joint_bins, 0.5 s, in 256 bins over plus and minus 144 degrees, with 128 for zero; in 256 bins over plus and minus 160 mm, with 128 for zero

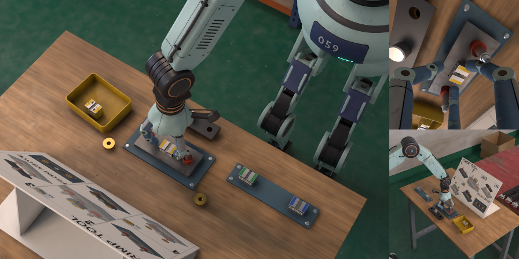R joints 21 46 93 7 32 -25, 496 -196 42, 4 1 -100, 100 -3 4, 45, tips 0 -26 146, 25 14 147, -31 18 147. Torso joints 280. Base. Camera 996 180 1191, -42 -26 -87, -54 84 1

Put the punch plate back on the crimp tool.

128 125 127 126 132 130 70 128 128 129 128 127 128 130 127 128 128 128 128 128
